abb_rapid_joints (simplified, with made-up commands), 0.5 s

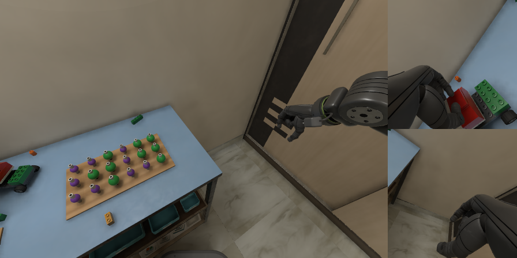R joints 87 81 -72 133 75 -75 44, 432 -270 205, 0 -1 -100, 99 17 -1, 26, tips 13 13 105, 13 66 105, 5 37 62, -8 33 56, -18 33 50. L joints 84 106 -91 83 105 -49 -19, 369 649 110, 0 -3 -100, -99 -15 1, 6, tips 15 -25 91, 15 -51 92, 5 -37 62, -9 -34 55, -18 -33 50. Torso joints 633. Base. Head 0 46. Camera 132 1 524, 70 0 -72, 0 -100 0
T_ROB_R: MoveAbsJ [87.2,81.0,-71.6,133.3,75.1,-74.9,44.1], v10, fine, tool0;
T_ROB_R: g_MoveTo 25.8;
T_ROB_R: Set_thumb [12.7,12.8,104.5];
T_ROB_R: Set_index [12.6,65.8,105.0];
T_ROB_R: Set_middle [5.4,36.6,62.1];
T_ROB_R: Set_ring [-8.3,33.5,55.8];
T_ROB_R: Set_little [-18.1,32.9,50.1];
T_ROB_L: MoveAbsJ [84.0,106.0,-90.9,83.4,105.3,-48.7,-18.9], v10, fine, tool0;
T_ROB_L: g_MoveTo 6.3;
T_ROB_L: Set_thumb [14.6,-25.1,90.6];
T_ROB_L: Set_index [15.1,-51.4,91.7];
T_ROB_L: Set_middle [4.7,-36.5,62.3];
T_ROB_L: Set_ring [-8.9,-33.5,55.5];
T_ROB_L: Set_little [-17.9,-32.9,49.8];
Set_torso [632.7];
Set_base [0.0,0.0,0.0];
Set_head [-0.1,45.8];

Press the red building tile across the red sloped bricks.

T_ROB_R: g_MoveTo 25.7;
T_ROB_R: Set_thumb [12.7,12.9,104.6];
T_ROB_R: Set_index [12.9,64.9,105.3];
T_ROB_R: Set_middle [4.9,36.6,61.9];
T_ROB_R: Set_ring [-8.4,33.4,55.2];
T_ROB_R: Set_little [-17.9,32.9,49.6];
T_ROB_L: MoveAbsJ [83.1,106.2,-92.0,84.6,103.7,-45.8,-18.0], v20, fine, tool0;
T_ROB_L: g_MoveTo 3.1;
T_ROB_L: Set_thumb [14.9,-27.5,89.3];
T_ROB_L: Set_index [15.1,-51.3,91.4];
T_ROB_L: Set_middle [5.7,-36.5,62.4];
T_ROB_L: Set_ring [-8.0,-33.5,55.5];
T_ROB_L: Set_little [-17.4,-32.9,49.0];
